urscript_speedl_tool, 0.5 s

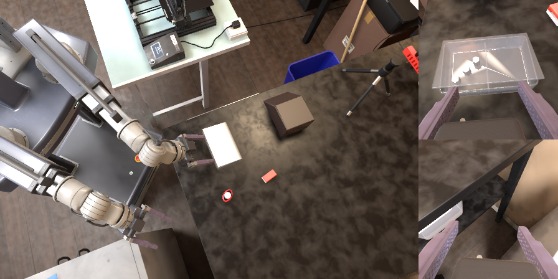R -165 905 -36, 60 74 -31, -45 0 -89, 80. L -20 907 240, 62 74 24, 37 -1 -93, 80. Camera 962, -1 96 29, 100 1 0

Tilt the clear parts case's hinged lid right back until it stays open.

speedl(in_tool([0.000, 0.000, 0.000, 0.00, 0.00, 0.00]), a=5) # right
rq_move(0) # right
speedl(in_tool([0.090, 0.000, -0.003, 0.00, 0.35, 0.01]), a=5) # left
rq_move(0) # left
